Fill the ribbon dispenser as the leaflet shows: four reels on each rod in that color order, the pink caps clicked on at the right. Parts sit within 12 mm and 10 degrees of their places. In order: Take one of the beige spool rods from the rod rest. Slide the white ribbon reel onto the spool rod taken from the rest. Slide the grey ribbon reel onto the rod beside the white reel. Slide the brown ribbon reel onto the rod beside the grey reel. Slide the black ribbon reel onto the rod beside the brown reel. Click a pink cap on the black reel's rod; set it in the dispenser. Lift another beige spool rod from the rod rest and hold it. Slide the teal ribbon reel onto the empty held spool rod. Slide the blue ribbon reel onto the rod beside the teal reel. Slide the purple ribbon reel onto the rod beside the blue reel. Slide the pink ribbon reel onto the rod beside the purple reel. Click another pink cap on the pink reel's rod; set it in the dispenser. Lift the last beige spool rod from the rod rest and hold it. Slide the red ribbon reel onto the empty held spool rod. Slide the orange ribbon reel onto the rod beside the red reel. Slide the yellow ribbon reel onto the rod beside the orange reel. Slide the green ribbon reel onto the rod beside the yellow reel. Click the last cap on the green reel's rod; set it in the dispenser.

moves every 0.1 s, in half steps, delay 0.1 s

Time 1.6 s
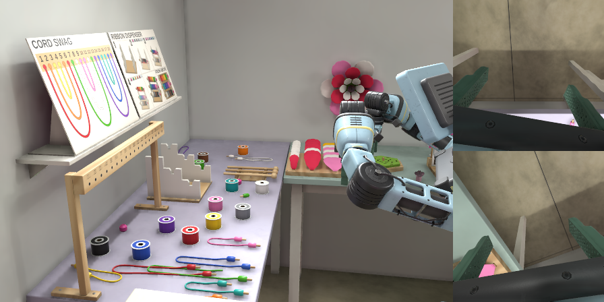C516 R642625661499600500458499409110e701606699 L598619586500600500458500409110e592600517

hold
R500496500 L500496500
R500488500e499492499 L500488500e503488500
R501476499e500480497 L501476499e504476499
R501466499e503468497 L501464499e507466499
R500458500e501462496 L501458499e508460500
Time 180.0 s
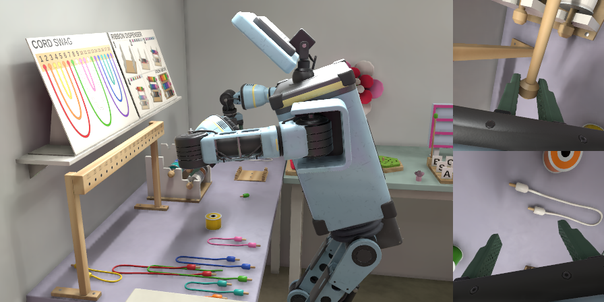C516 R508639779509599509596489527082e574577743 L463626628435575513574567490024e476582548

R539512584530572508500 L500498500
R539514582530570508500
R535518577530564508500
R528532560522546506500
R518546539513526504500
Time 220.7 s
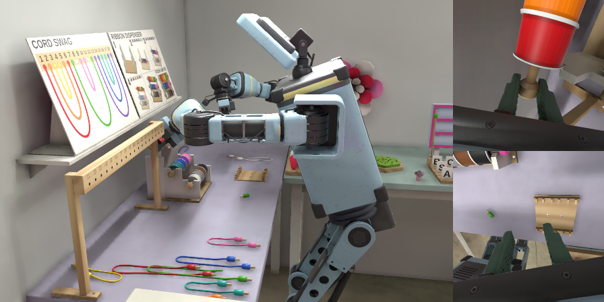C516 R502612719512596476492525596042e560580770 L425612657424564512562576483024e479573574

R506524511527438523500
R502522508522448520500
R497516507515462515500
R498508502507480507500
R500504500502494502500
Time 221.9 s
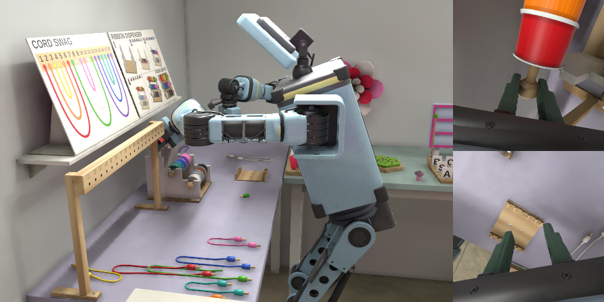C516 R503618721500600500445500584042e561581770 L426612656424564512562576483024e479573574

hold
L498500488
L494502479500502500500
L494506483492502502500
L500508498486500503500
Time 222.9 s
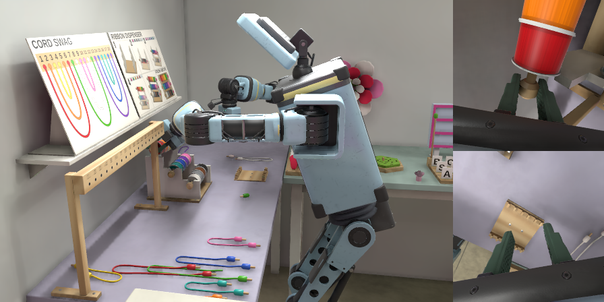C516 R503618721500600500445500584042e561581770 L426616657423564509561576478024e479575576

L499532496512500498500
L499536496510500498500
L500534498510500498500
L502530502
L502520502504500499500
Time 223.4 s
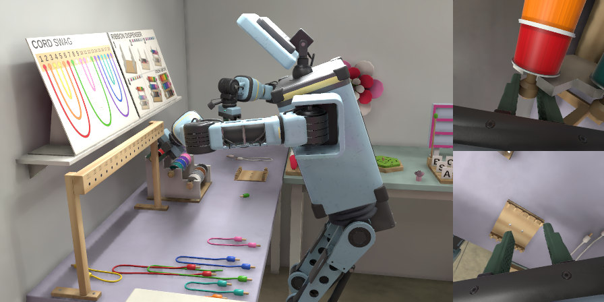C516 R503618721500600500445500584042e561581770 L425624657425564514562577485024e479580573

L502514500
hold
L502502500498502500500
hold
L502500500498502500514
hold
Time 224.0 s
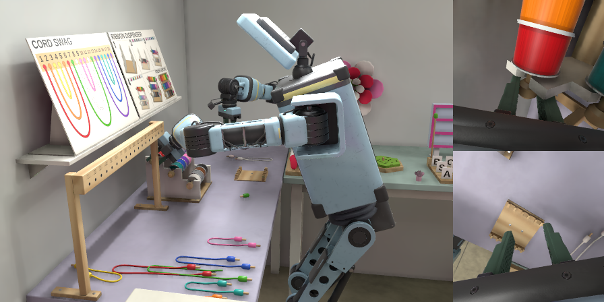C516 R503618721500600500445500584042e561581770 L425626657425564515563577486024e480582573

hold
hold
L502498500
L518484496
L537466492500500500522
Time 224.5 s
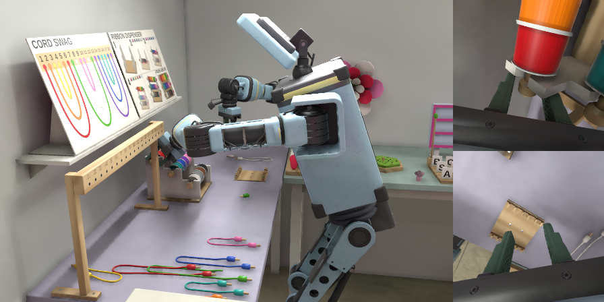C516 R503618721500600500445500584042e561581770 L426626657425564515562577485038e480582573

L551456490
L561458490
L575460487
L584464483e500474488
L573470485
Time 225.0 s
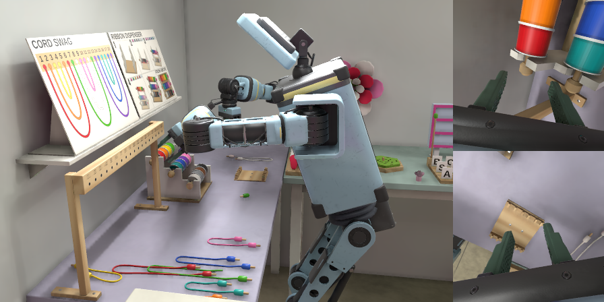C516 R503618721500600500445500584042e561581770 L441616654425564515562577485060e479577568

L553478489
L529492494
hold
hold
hold
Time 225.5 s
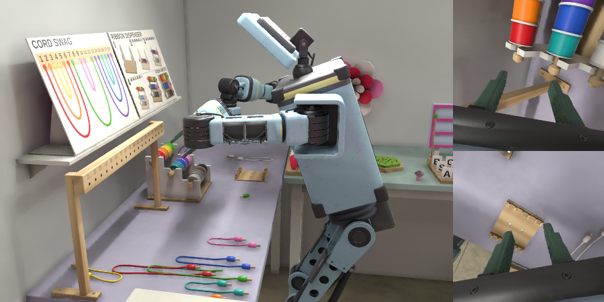C516 R503618721500600500445500584042e561580770 L453611651425564515562577485060e479574567

hold
hold
hold
hold
hold
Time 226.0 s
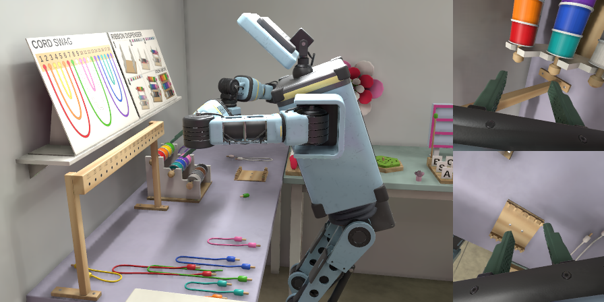C516 R503618721500600500445500584042e561580770 L453611651425564515562577485060e479573567

hold
hold
hold
hold
hold
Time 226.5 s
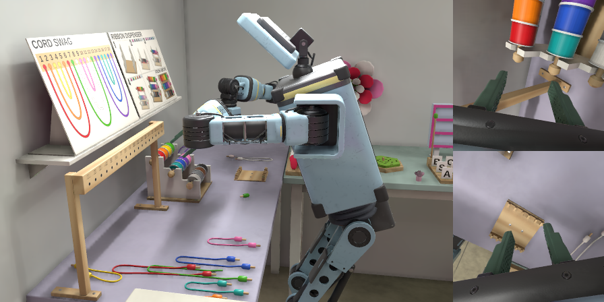C516 R503618721500600500445500584042e561580770 L453611651425564515562577485060e479573567

done
